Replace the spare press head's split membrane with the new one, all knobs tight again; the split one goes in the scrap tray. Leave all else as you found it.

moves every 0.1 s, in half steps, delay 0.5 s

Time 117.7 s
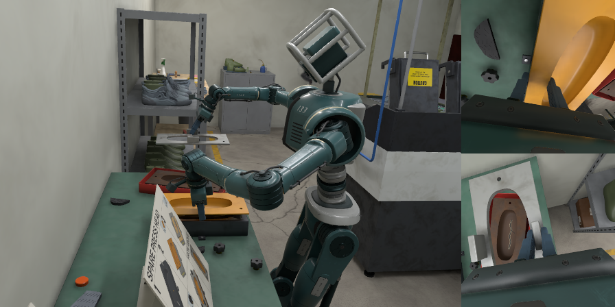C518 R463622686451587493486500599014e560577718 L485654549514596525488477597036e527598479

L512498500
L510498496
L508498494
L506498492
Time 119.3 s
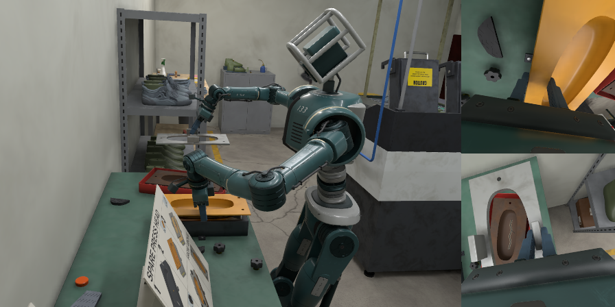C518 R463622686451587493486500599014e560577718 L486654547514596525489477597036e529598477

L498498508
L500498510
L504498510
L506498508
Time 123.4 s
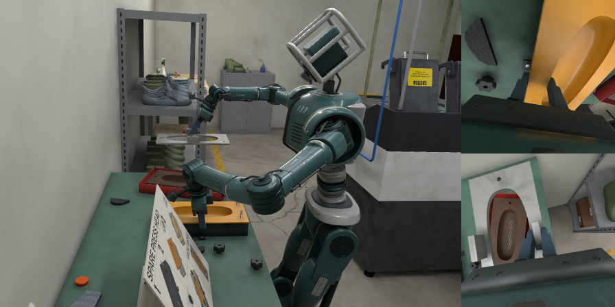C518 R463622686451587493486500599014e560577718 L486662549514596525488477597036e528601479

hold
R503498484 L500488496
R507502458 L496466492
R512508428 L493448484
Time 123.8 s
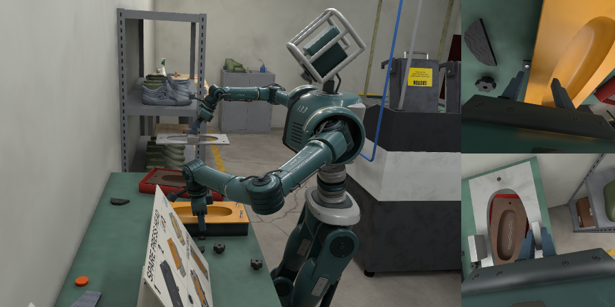C518 R463622686451587493486500599014e560577718 L486662549514596525488477597054e528601479

R515512405496500500500 L493440480498498500500
R518514391 L505454470494492502500
R518514387496498500500e453506482 L523484457488484504500
R518514385e443504476 L540512447482478507500e539484459
R518514385e439504470 L548526442480476507500
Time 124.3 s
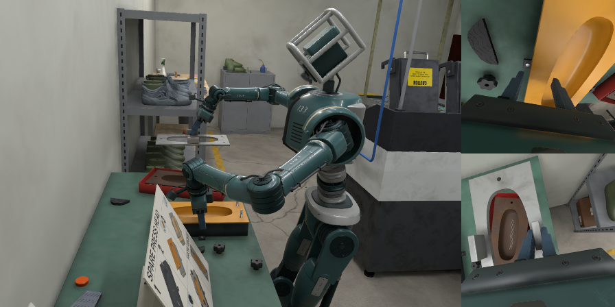C518 R463623683451587493486500599014e559577718 L485659548514596525488477597054e528600479

R518514387 L546530442480474509500
R518514389 L546532444480474507500
R518514387 L540528453482478507500
R518516387496498500500 L531520465486484504500
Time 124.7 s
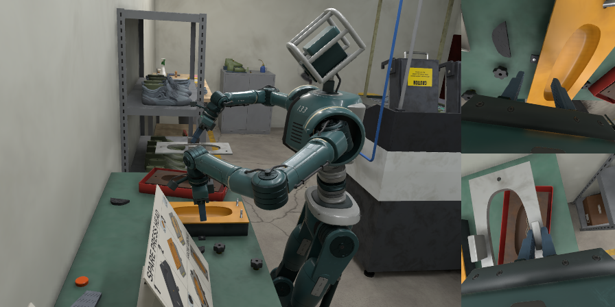C518 R467627659450586493487500599014e548579714 L488651540510598519481483597054e533595472

R518516387 L519512477490466502500
R518516387e431516422 L508504490496428500500
R518514389496498500500e435514414 L502502498500400500500
R518512389e443518410 L500500500500390498500
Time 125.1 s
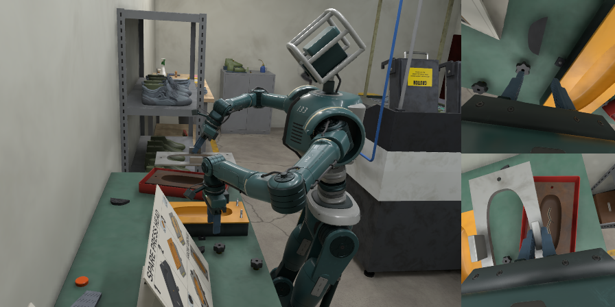C518 R471630636450586493487500599014e533582704 L498657529502600506464495593054e542593465

R520514389e449516402 L500500500500388498500
R518514387 L500498500500388500500
R519518395494498500500 L502500500500388500500
R515520407 L502500500502390500500
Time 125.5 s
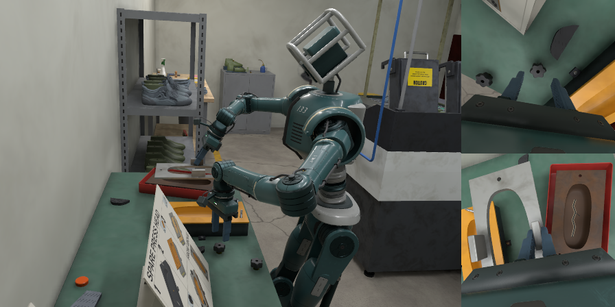C518 R475634615450586493487501599014e521585692 L501659525500600500440500580054e545594464

R512526436 L500500500502388500500
R507532468 L500500500500388500500
R504528492 L500500502500388500500e500506502
R500514500 L500500502500388500500
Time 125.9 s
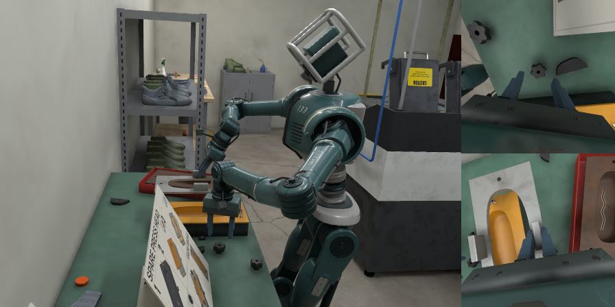C518 R479638589450586492486501599014e509590666 L501660525500600500400500502054e545596464

R500500500 L500498500500388500500
L502500498500388500500
R502496500498500502500 L500500500500388500500
L500500500500390500500
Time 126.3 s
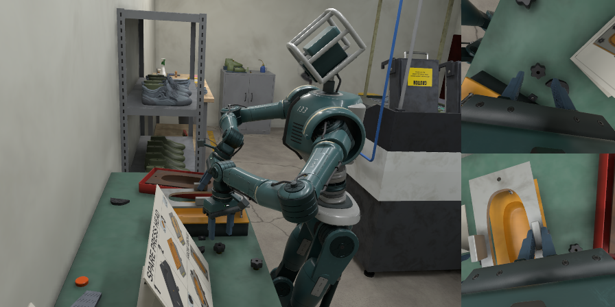C518 R482645577450586491486503599014e508594658 L501660525500600500430500429054e546598464

L500498500500390500500e500504502
L502500500502388500500
L500498502502388500500
L500500500500388500500
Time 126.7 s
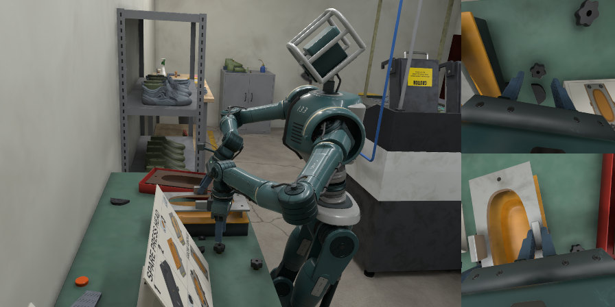C518 R482646578450586491486503599014e508595658 L501660525500600500494500400054e546600465

L500500500500412500500
L502500500500456498500
hold
L500500500500500500500
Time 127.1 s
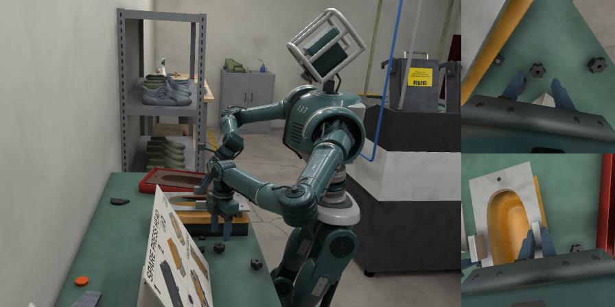C518 R482646578449586491486502599014e508595658 L501660525500600500568500426054e547601465

hold
hold
hold
hold
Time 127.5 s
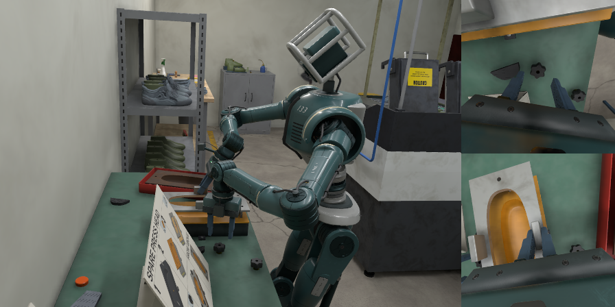C518 R482646578449586491486502599014e508595658 L501660525500600500597500478054e548603466

hold
R502494498498502500500
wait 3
R500502504498498500500
R502508506500498500500
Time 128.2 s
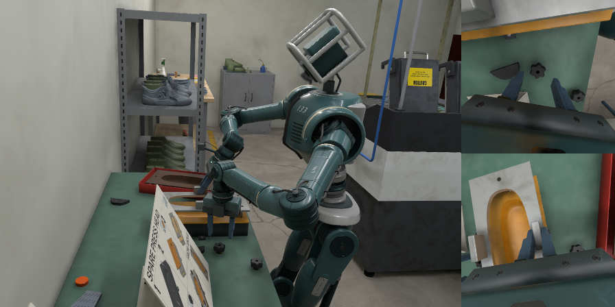C518 R482646578449586491486502599014e508595658 L501660525500600500597499478054e548603466

R502510504
R502510500
hold
hold
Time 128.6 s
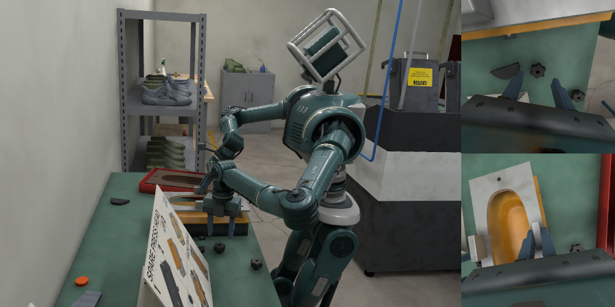C518 R482646577449586491487502599014e508594657 L501660525500600500597500478054e548603466

hold
hold
R502508500
R502518500
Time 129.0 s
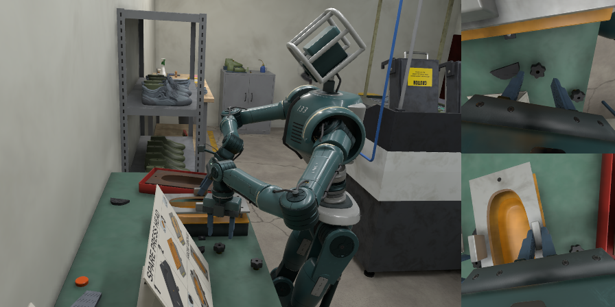C518 R482648578450586492486502599014e508595658 L501660525500600500597500478054e548603466

R502524500
R502524500502500500520
R502516500
hold
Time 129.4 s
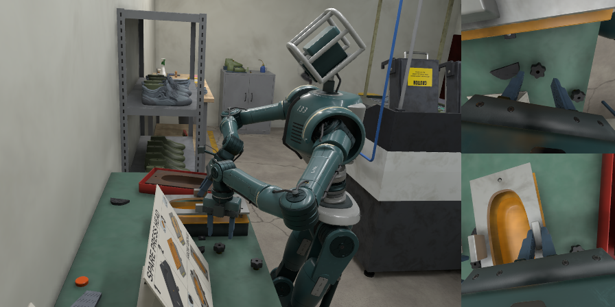C518 R482649578449586492486501599014e508596658 L501660525500600500597499478054e548603466

hold
R502498502
R512482502
R522462503
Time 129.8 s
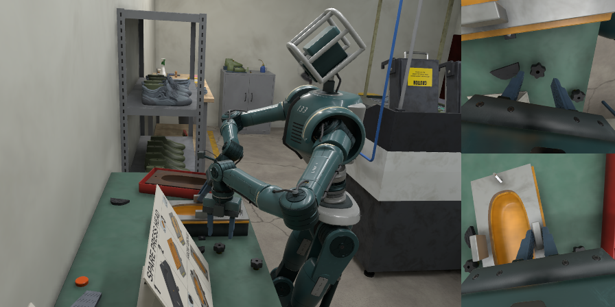C518 R482654578449586493486500599027e509598657 L501660525500600500597500478054e548603466

R530448505500500498500e492470508
R534450511500498494520e494470510
R531476523502496486500
R525508537505494476500
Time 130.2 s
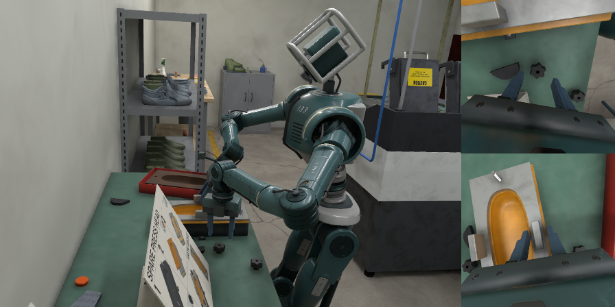C518 R483653578449586493486500599034e509598657 L501660525500600500597500478054e548603466

R520528545507492470500
R518536547507492468500
R518540549507492466500
R518540549505492466500
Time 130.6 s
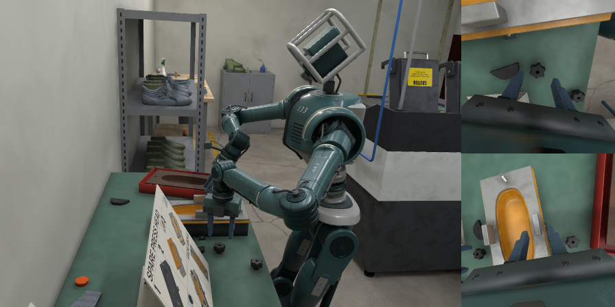C518 R489644581453588492485501599046e508593660 L501660525500600500597500478054e548603466

R516536548505492468500
R516534546505492470500
R513528536505494476500
R509520526503488482500
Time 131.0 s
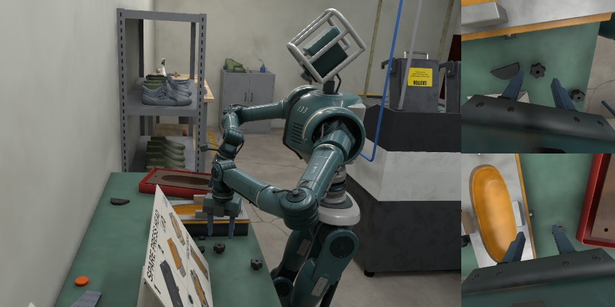C518 R493650590472596495480499598054e510594667 L501660525500600500597500478054e548603466

R504508514504454492500
R500502506502418498500
R498500500500398500500
R500500500500392500500
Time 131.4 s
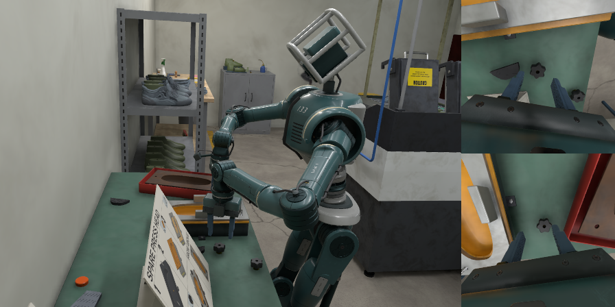C518 R496658600496600498474500596054e514597675 L501660525500600500597500478054e548603465

R500500500500392500500
R500498500500392500500
R500500500500394500500e494478498
R500500500500394500500
